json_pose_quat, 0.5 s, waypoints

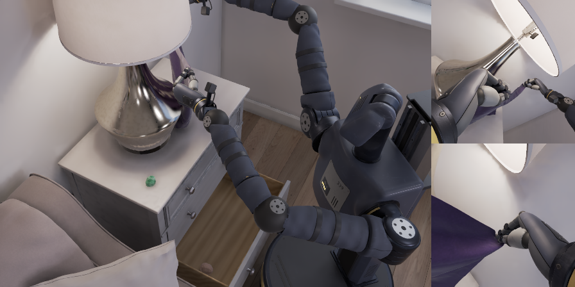R 456 -759 1087, 42 -31 -85, 83 -25 50, 0, tips 14 44 125, 25 48 125, 7 52 127, -10 43 56, -22 42 51. L 453 -416 1089, -38 -92 -5, -93 38 0, 0, tips 17 -43 125, 25 -51 126, 6 -46 125, -10 -43 56, -22 -42 51. Camera 692 661 2007, -19 -63 -75, -96 28 1
{"right": {"position": [0.456, -0.759, 1.087], "rotation": [0.257, 0.787, 0.554, 0.086], "gripper": 0.000, "thumb": [0.014, 0.044, 0.125], "index": [0.025, 0.048, 0.125], "middle": [0.007, 0.052, 0.127], "ring": [-0.010, 0.043, 0.056], "little": [-0.022, 0.042, 0.051]}, "left": {"position": [0.453, -0.416, 1.089], "rotation": [0.572, 0.404, -0.602, 0.385], "gripper": 0.000, "thumb": [0.017, -0.043, 0.125], "index": [0.025, -0.051, 0.126], "middle": [0.006, -0.046, 0.125], "ring": [-0.010, -0.043, 0.056], "little": [-0.022, -0.042, 0.051]}}

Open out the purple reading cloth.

{"right": {"position": [0.477, -0.774, 1.147], "rotation": [0.280, 0.771, 0.566, 0.083], "thumb": [0.019, 0.082, 0.106], "index": [0.018, 0.031, 0.116], "middle": [0.004, 0.033, 0.115], "little": [-0.021, 0.041, 0.051]}, "left": {"position": [0.451, -0.419, 1.146], "rotation": [0.587, 0.395, -0.587, 0.393], "thumb": [0.019, -0.076, 0.106], "index": [0.018, -0.033, 0.117], "middle": [0.003, -0.031, 0.114], "ring": [-0.011, -0.043, 0.056], "little": [-0.021, -0.041, 0.052]}}
